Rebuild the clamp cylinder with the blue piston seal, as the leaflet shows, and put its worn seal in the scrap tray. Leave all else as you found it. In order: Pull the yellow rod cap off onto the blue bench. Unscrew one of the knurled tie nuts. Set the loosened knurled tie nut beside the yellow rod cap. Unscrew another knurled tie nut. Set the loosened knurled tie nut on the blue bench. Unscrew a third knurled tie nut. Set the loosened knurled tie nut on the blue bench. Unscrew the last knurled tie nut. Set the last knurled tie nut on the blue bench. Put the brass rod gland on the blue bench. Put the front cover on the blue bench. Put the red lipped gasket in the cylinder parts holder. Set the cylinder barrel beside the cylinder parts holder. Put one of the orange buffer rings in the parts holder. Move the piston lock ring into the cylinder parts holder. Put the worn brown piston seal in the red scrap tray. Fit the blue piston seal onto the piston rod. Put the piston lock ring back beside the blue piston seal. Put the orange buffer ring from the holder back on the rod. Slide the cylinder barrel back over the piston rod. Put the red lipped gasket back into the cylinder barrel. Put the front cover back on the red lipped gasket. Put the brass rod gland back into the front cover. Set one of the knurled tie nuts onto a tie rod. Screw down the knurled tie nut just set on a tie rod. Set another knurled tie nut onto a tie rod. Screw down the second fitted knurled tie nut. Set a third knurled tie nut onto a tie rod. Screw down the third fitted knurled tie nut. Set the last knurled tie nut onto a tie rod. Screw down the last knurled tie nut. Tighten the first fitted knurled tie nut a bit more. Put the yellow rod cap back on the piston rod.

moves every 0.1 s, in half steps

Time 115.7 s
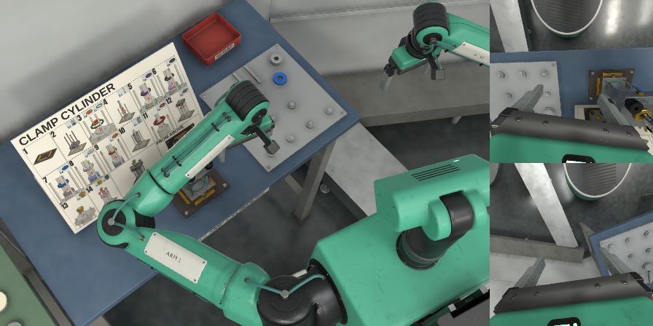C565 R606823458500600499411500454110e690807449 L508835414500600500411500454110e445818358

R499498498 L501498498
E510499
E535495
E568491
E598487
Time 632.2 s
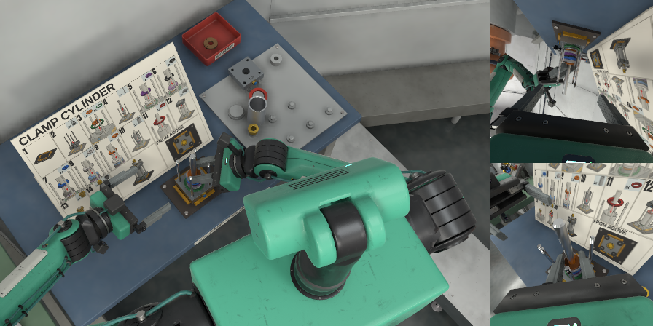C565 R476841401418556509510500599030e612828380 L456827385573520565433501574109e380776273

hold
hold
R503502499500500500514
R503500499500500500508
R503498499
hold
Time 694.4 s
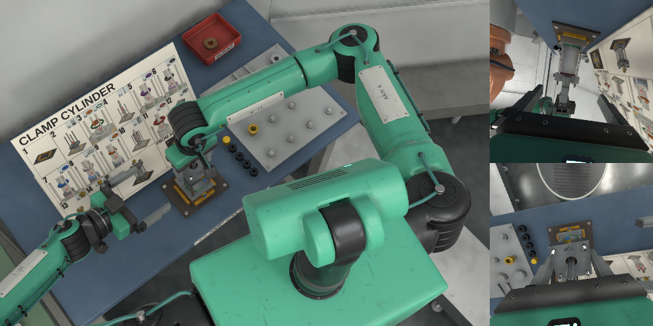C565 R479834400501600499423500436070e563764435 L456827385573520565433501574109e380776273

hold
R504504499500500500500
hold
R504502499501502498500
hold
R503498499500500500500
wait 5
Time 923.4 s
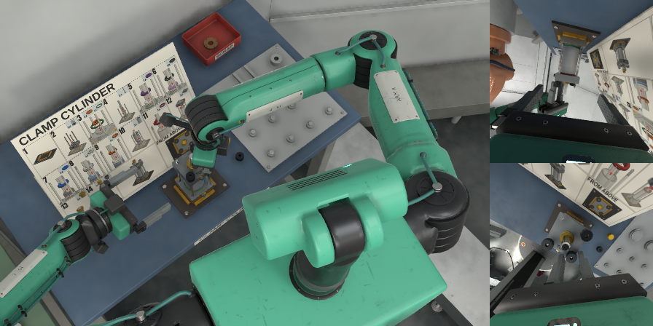C565 R487827400499600500506500600027e574769435 L456827385573520565433501574109e380776273

R504500499500386500500
R503498499500386500500
R501498498500392500500
R503498499500418500500
R503498499500460500500
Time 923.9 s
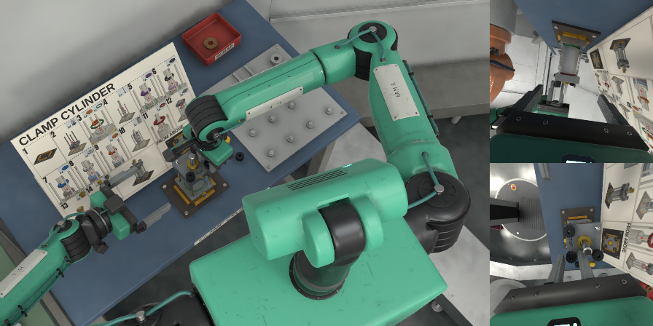C565 R487827400499600500426500568027e573764436 L456827385573520565433501574109e380776273

R503498499500488500500
hold
R503500499500500500491
hold
hold
hold
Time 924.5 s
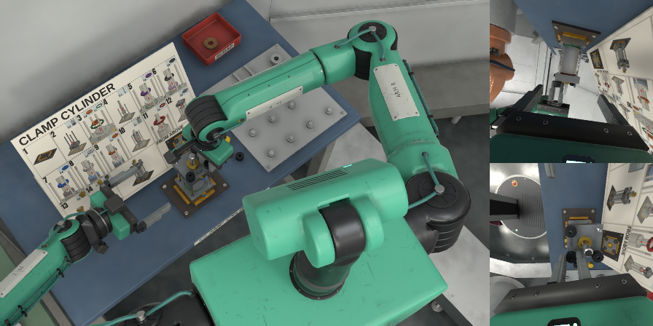C565 R487827400499600500425500566020e572763436 L456827385573520565433501574109e380776273

R504498499500518500497
R503498499500548500500
R504498499500576500500e503510499
R504498499499598502500
R504498499499610502500
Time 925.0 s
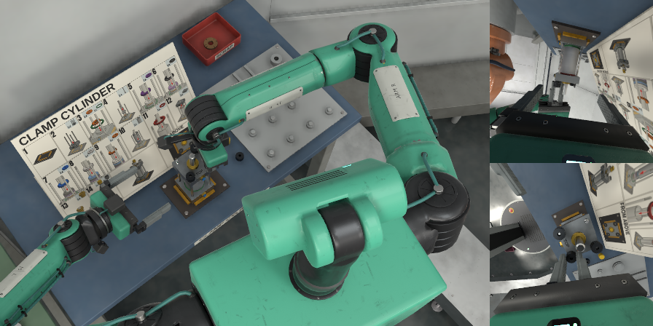C565 R487827400499600500466500594020e573766436 L456827385573520565433501574109e380776273

R503498499500614500500
R503498499500616500500
R503498499500616500500
R503498499500612500500
R503498499500608500500
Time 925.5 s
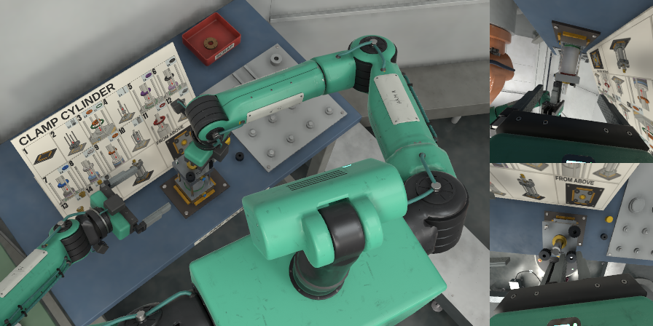C565 R487827400499600501564500576020e574773434 L456827385573520565433501574109e380776273

R503498499500582500500
R503498499500542500500
hold
hold
R503498499500500500507
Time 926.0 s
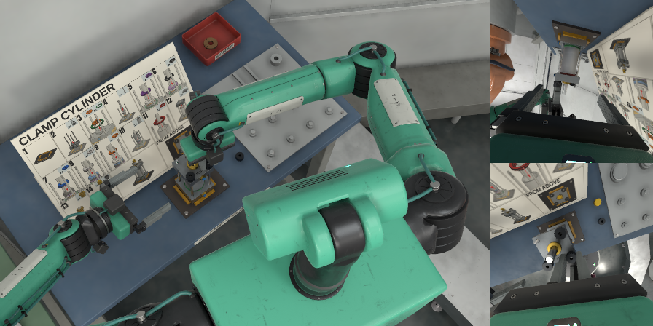C565 R488827400500600501588500547020e574776433 L456827385573520565433501574109e380776273

hold
R503498499500494500500
R503498499500468500500
R503498499500438500500
R503498499500410500500
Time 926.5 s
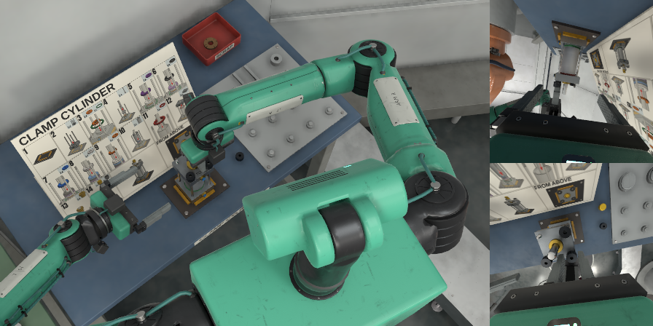C565 R487826400500600501575500566027e574775433 L456827385573520565433501574109e380776273

R503498499500394500500
R503500497500388500500
R503500497500386500500
R503500499500386500500
R503498499499386502500e497468508
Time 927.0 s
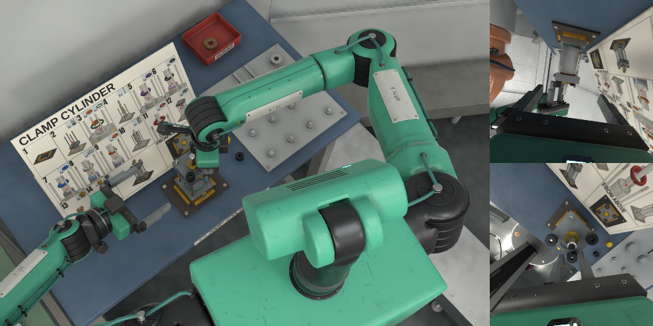C565 R487827400500600501485499599027e573768435 L456827385573520565433501574109e380776273

R504498499499388502500
R504498499500400500500
R503498499500438500500
R503498499500476500500
hold
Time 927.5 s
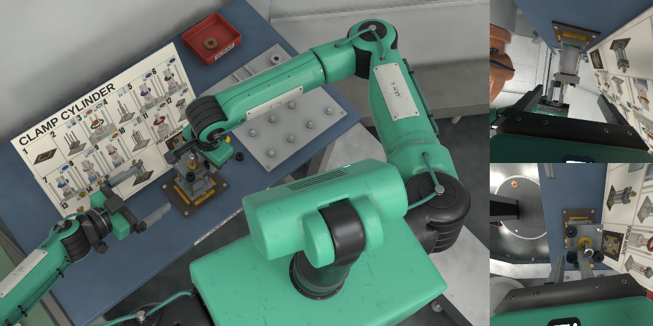C565 R487827399499600500425499566027e572763437 L456827385573520565433501574109e380776273

R503498499500500500491
hold
hold
R503498499500500500497
R503498499500506500500
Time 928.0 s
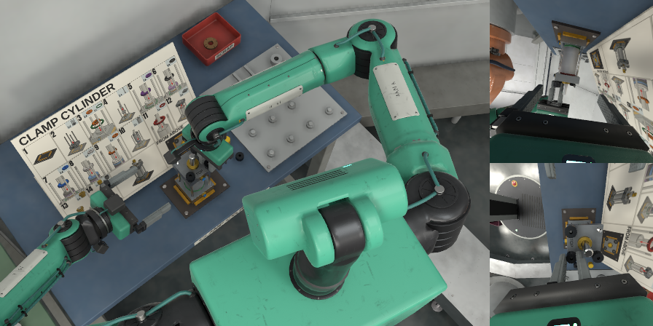C565 R487827400499600500425499567020e572763437 L456827385573520565433501574109e380776273

R503498499500532500500
R503498499500562500500
R503498499500588500500
R503496499500606500500
R503496499499614502500
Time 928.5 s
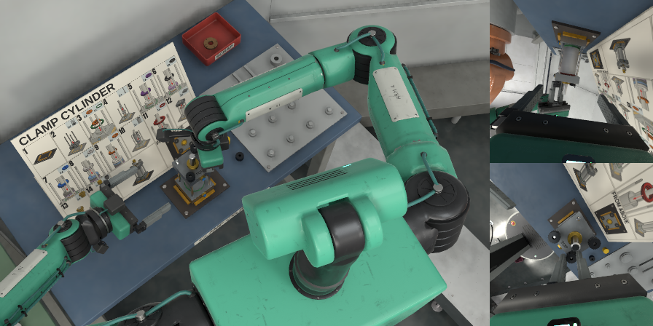C565 R487827400500600500487500599020e573767436 L456827385573520565433501574109e380776273

R505496497499616502500
R505496497500614500500
R504496499500614500500
R503496499500612500500
R503498499500490500514
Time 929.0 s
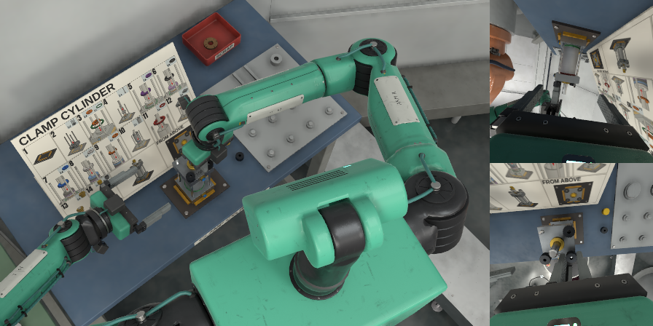C565 R488826400500600501573500569023e574774434 L456827385573521565433501574109e380776273

R503500499500444500506
hold
hold
hold
R503498499500466500500
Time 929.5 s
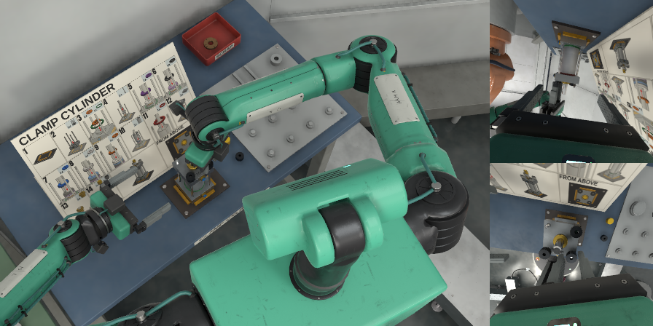C565 R488827400500600501550500586027e574772434 L456827385573520565433501574109e380776273

R503500499500430500500
R502500501500414500500
R502500501500412500500
R502498501499412502500
R504498499500412500500
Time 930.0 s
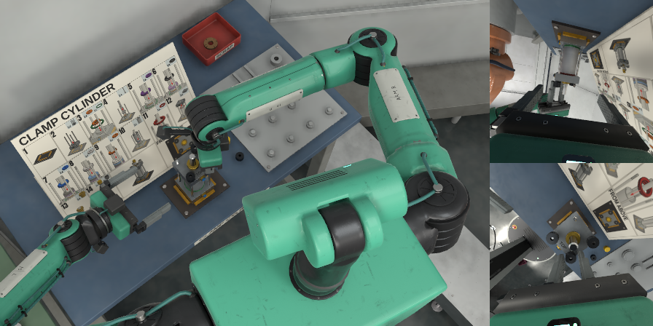C565 R487827400499600500474500597027e573768435 L456827385573520565433501574109e380776273

R505498497500414500500
R504498499500418500500
R504498499500448500500
R503498499499480502500
hold
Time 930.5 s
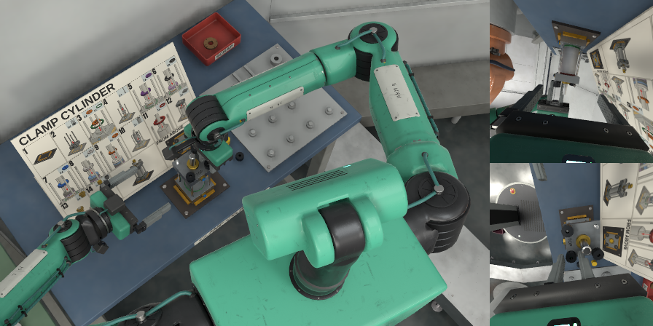C565 R487827400499600500433500574027e573764436 L456827385573520565433501574109e380776273

hold
R503498499500502500484
hold
hold
hold
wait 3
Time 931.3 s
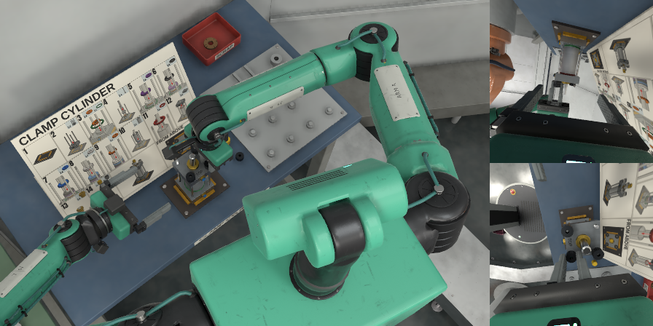C565 R487827400499600499433500575020e573764436 L456827385573520565433501574109e380776273

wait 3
R503500499500508500500
R503500499500514500500
R503500499500518500500
R503500499500518500500
R503500499500516500500
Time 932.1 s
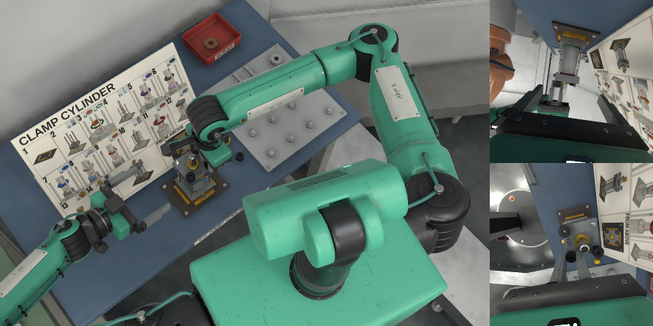C565 R487827400499600500442500581020e573765436 L456827385573520565433501574109e380776273

R503500499500510500500
R503500499500508500500
R503500499500508500500
R503500499500508500500
R501500498500506500500
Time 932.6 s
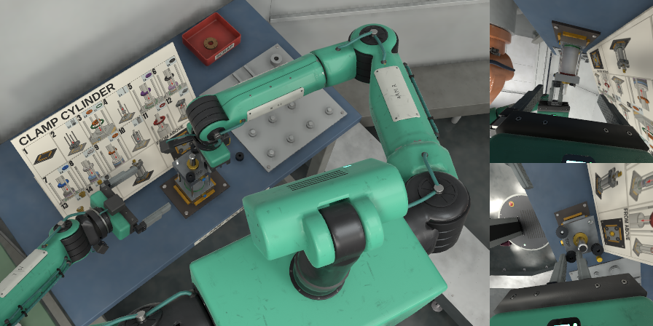C565 R487827400499600500448500586020e573766436 L456827385573520565433501574109e380776273

R501500498500506500500
R501500498500508500500
R501500498500508500500
R500500500500508500500
R500498500500508500500
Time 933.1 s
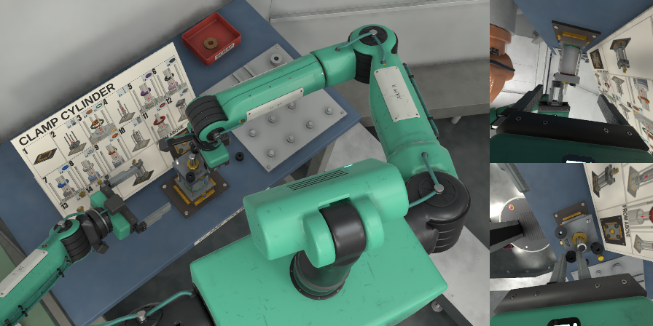C565 R487827400499600500453500588020e573766436 L456827385573521565433501574109e380776273

R502498501500508500500
R502498501499508502500
R502498501499508502500
R502498501500508500500
R502498501502508501500
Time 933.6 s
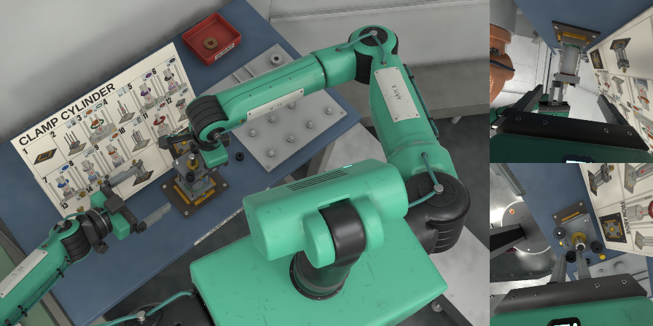C565 R487827400499600500458500591020e573766436 L456827385573520565433501574109e380776273

R502498501502506501500
R502498501500506500500
R502498501500508500500
R502498501500508500500
R502498501500508500500
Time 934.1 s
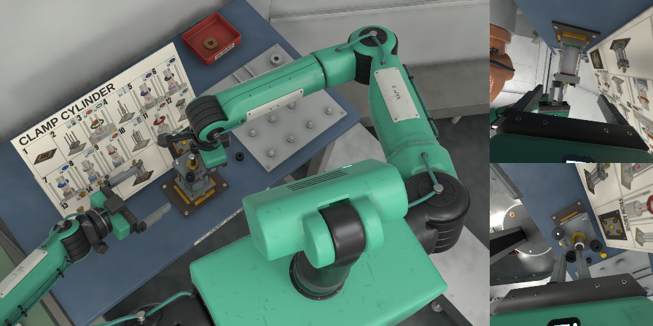C565 R487827400499600500463500593020e573767436 L456827385573520565433501574109e380776273

R502498501502508501500
R502500501502508501500
R502498501500508500500
R502498501500508500500
R502500501500508500500
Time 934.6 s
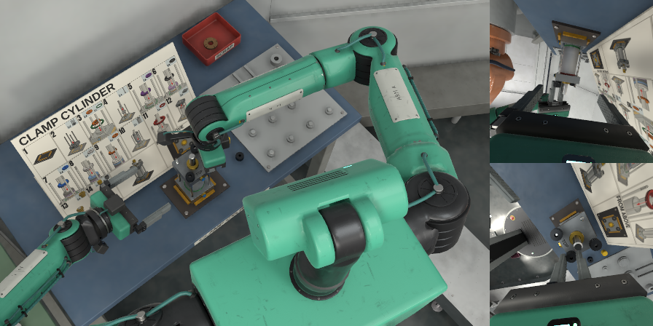C565 R487827400500600500468500595020e573767436 L456827385573520565433501574109e380776273

R502500501499508502500
R502500501499510502500
R502500501502508501500
R502500501502508501500
R502500501500508500500
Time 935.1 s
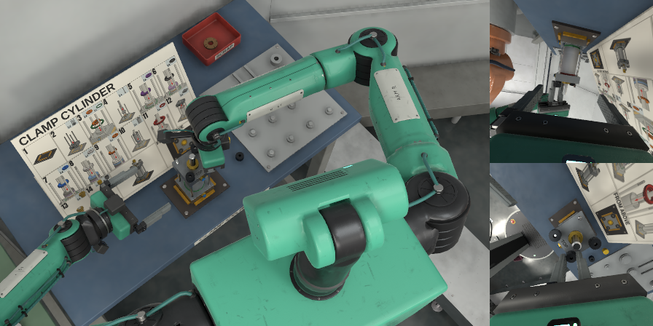C565 R487827400499600500474500597020e573768435 L456827385573520565433501574109e380776273

R502498501500508500500
R502498501500508500500
R502498501500508500500
R502498501502508501500
R502498501501510503500
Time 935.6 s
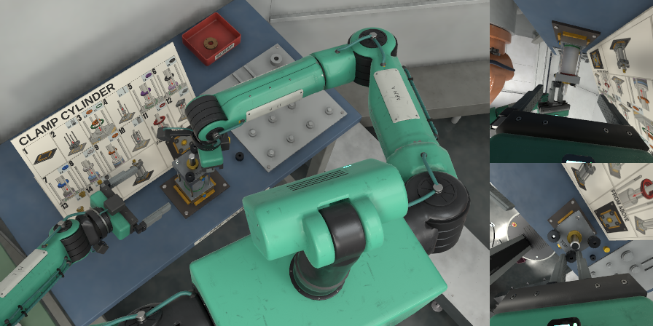C565 R487827400500600500479500598020e573768435 L456827385573520565433501574109e380776273

R501498498499514502500
R501498498500518500500
R501498498500520500500
R502498501500520500500
R502498501500520500500
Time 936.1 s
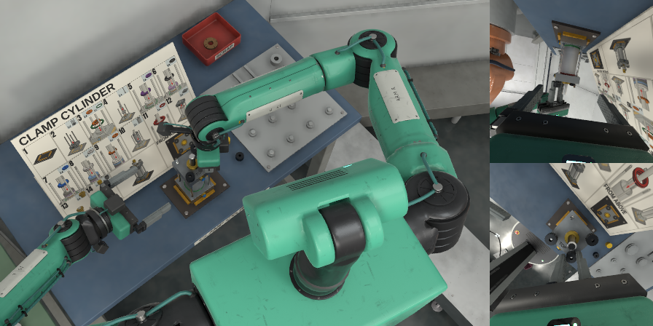C565 R487827400499600500494500600020e573769435 L456827385573520565433501574109e380776273

R502498501502520501500e500496500
R502498501502520501500
R504500501500518500500
R504500499500518500500
R504498499500520500500
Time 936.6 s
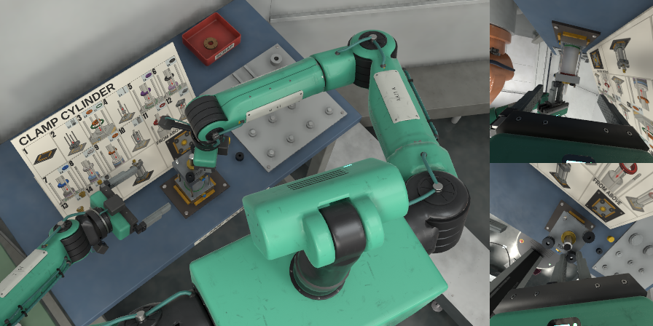C565 R487827400500600500511500599020e573769435 L456827385573520565433501574109e380776273

R504500499500520500500
R504500499500520500500
R504500499502520501500
R502500501502520501500
R502500501500514500500
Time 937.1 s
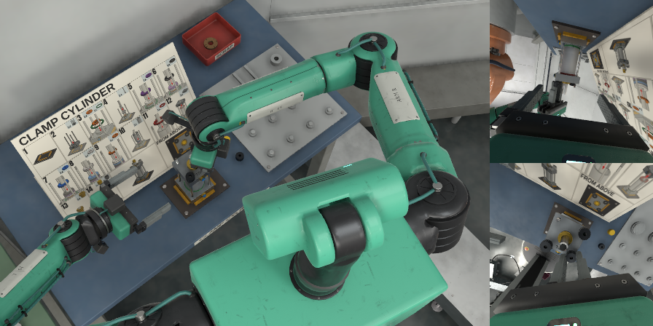C565 R488827400499600501528499596019e574770435 L456827385573520565433501574109e380776273

R502500501500510500500
R502500501500508500500
R503498499500500500500
hold
hold
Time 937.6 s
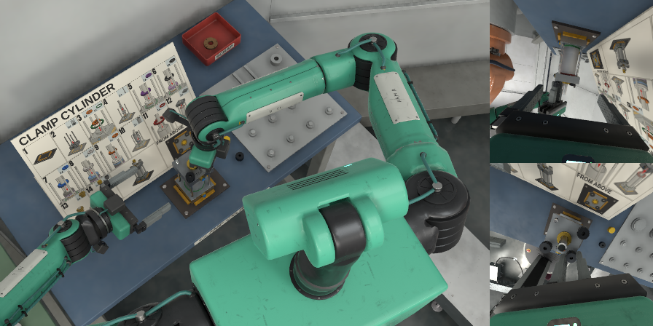C565 R488827400500600500531500595019e574771434 L456827385573520565433501574109e380776273

hold
hold
R503498499500498500515
R503498499500498500508
hold
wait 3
